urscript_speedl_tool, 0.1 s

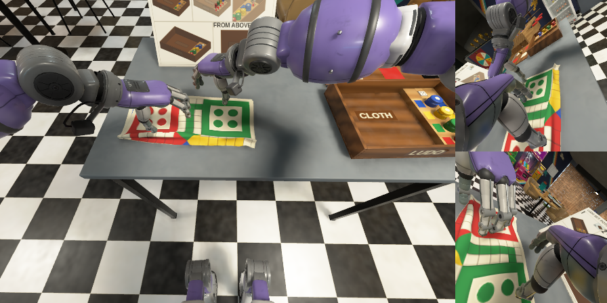R -45 355 401, -9 98 18, -80 -18 58, 77, tips 15 0 124, 24 93 125, 6 93 125, -10 41 66. L -146 351 293, 9 98 15, -88 15 -45, 77, tips 15 -1 124, 21 -93 125, 4 -93 125, -12 -93 122. Base. Head 0 60. Camera 429, 0 87 50, 100 0 0

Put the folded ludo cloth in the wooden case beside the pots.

speedl(in_tool([0.025, 0.107, 0.000, 0.12, 0.15, -0.64]), a=5) # right
rq_move(49) # right
set_thumb([0.000, 0.000, 0.000]) # right
set_index([0.000, 0.000, 0.000]) # right
set_middle([0.000, 0.000, 0.000]) # right
set_ring([0.000, 0.000, 0.000]) # right
speedl(in_tool([0.032, -0.049, 0.020, -0.22, 0.17, 0.70]), a=5) # left
rq_move(50) # left
set_thumb([0.000, 0.000, 0.000]) # left
set_index([0.000, 0.000, 0.000]) # left
set_middle([0.000, 0.000, 0.000]) # left
set_ring([0.000, 0.000, 0.000]) # left
set_base([0.000, 0.000, 0.00])
set_head([0.00, 0.00])
